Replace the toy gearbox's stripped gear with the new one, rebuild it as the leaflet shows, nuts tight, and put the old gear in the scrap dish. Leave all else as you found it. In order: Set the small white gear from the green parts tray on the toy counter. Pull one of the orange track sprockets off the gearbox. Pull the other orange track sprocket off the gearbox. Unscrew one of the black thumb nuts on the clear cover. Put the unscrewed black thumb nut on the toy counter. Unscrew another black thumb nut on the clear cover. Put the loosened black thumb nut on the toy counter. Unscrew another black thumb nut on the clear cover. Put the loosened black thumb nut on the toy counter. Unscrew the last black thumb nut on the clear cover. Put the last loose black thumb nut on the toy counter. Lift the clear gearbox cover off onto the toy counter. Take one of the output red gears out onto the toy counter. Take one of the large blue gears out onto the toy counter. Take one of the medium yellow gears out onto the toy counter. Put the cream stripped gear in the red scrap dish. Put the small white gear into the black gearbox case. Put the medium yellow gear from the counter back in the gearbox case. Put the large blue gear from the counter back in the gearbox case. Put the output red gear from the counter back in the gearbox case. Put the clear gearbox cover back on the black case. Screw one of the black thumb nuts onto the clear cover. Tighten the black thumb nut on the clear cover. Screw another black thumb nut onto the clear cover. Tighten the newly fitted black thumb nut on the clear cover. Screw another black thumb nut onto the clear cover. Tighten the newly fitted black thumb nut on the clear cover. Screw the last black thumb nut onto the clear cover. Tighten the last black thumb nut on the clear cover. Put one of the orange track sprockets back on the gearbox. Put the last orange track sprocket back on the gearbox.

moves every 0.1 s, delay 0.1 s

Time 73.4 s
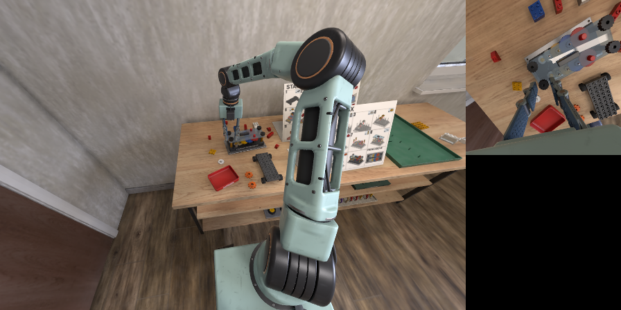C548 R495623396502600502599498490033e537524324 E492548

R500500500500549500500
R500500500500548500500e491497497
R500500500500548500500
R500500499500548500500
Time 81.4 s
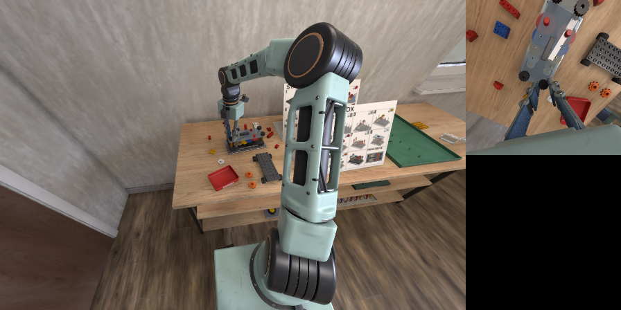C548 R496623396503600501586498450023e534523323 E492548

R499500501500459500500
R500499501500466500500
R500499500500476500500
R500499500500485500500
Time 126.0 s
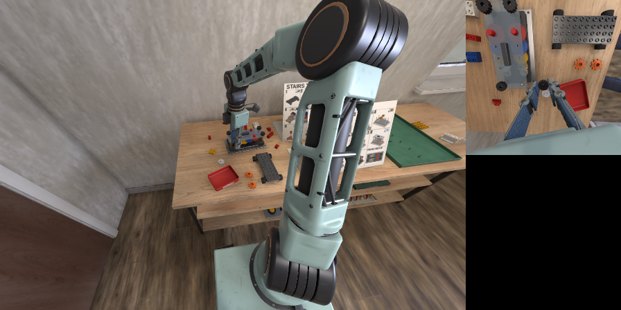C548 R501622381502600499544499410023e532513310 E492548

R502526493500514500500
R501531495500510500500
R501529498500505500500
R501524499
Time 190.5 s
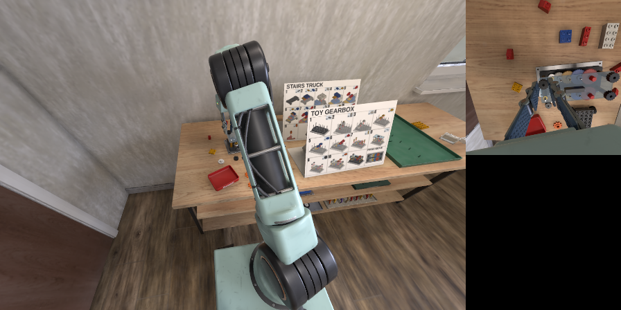C548 R491622408501600503590498545023e499528323 E492548

R500499500500462500500
R500500500500455500500
R500500500500453500500
R500499500500453500500
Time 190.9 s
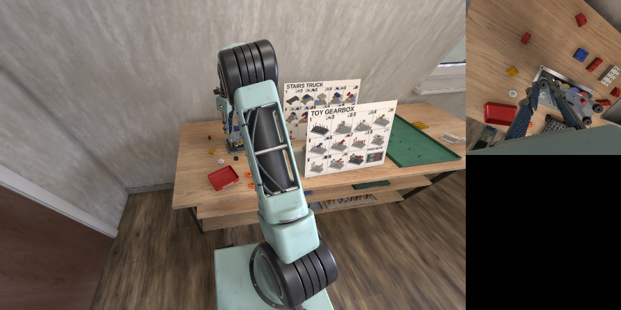C548 R491622408499600503548498588023e502527324 E492548

R500499500500451500500
R500499500500451500500
R500500500500451500500
R500500500500451500500
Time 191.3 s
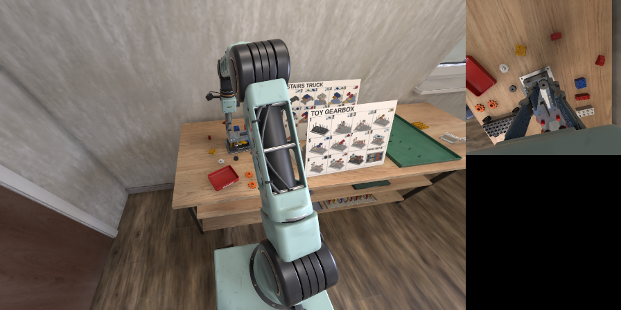C548 R490621408498600502477498597023e507526325 E492548

R500500500499451500500
R500500500499451500500e514501505
R500500500500451500500
R500500500500451501500
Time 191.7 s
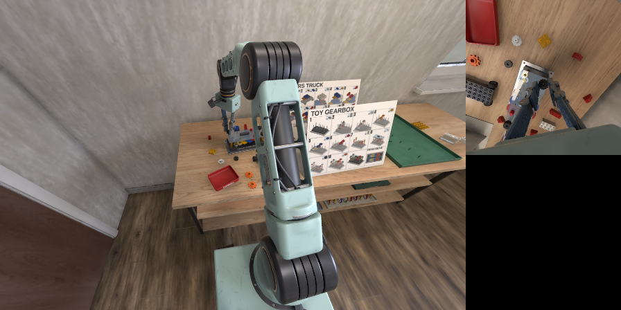C548 R490621407498600499416499554023e512527326 E492548

R500500500500451500500
R500500500500452500500
R500500500500451500500
R500500500500452500500
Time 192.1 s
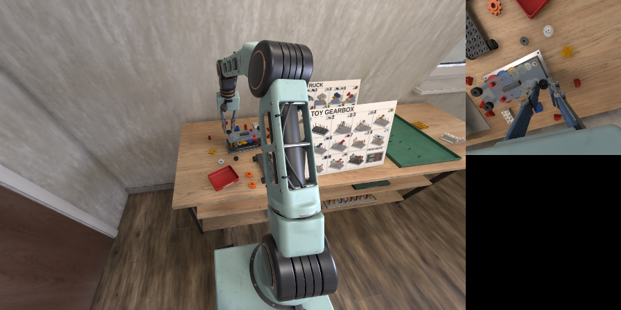C548 R491621406499600498402498482023e517527328 E492548

R500500500500451500500
R500499500500451500500
R500500500500452500500
R500500500500452500500
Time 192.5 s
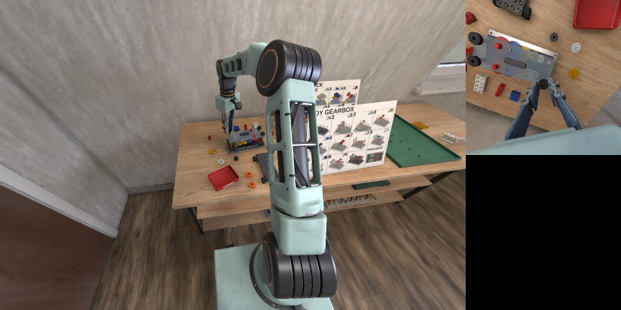C548 R492621406500600498440498420023e521528329 E492548

R500500500500451500500
R500500500500452500500
R500500500500451500500
R500500500500452500500e513506505
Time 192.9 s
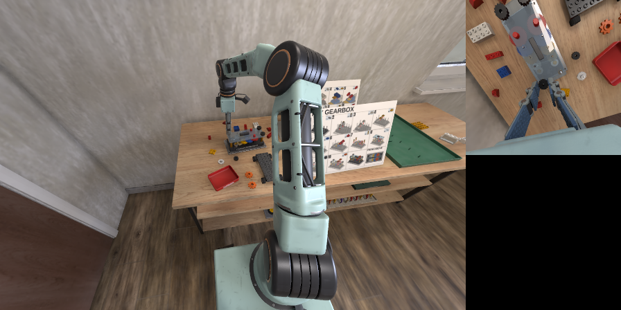C548 R492621407502600499511498401023e526529330 E492548

R501500500500451500500
R501500500500451500500
R500500500500451500500
R499500500500451500500
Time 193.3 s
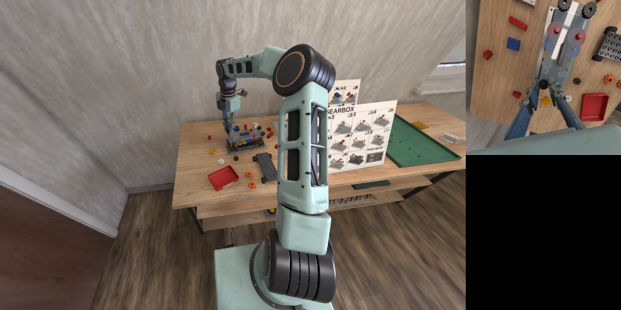C548 R493621408502600500576498435023e531531332 E492548

R500500500500452500500
R500500500500453500500
R500500501500459500500
R500500501500467500500
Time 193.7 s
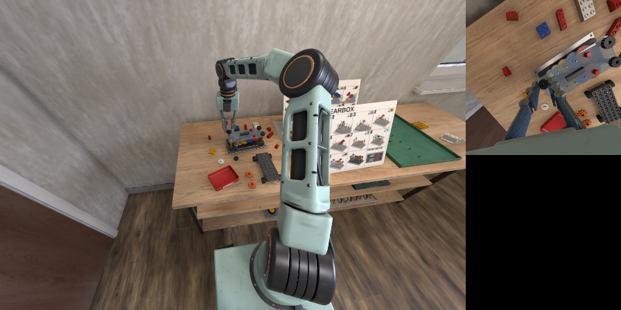C548 R492621408502600502600498501023e535534333 E492548

R500500500500477500500
R500500499500485500500
R500500499500492500500
R500500500
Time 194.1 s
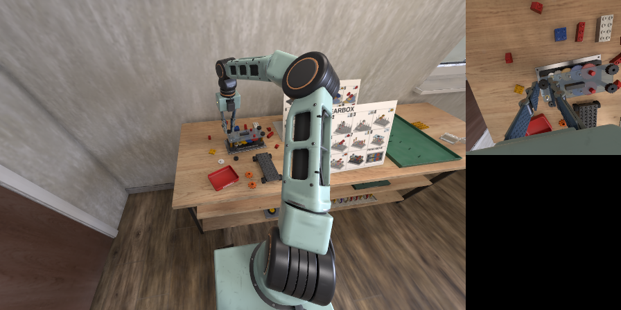C548 R492621408501600502595498532023e538535334 E492548

hold
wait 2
R500498500500502500500
R500496500500504500500
R500494500500506500500
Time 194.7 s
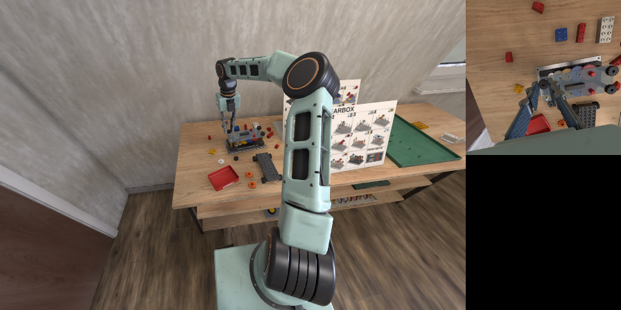C548 R492621408501600502595498532023e538535334 E492548

R500492500500509500500
R500494499500512500500
R500496498500514500500
R501499496500516500500
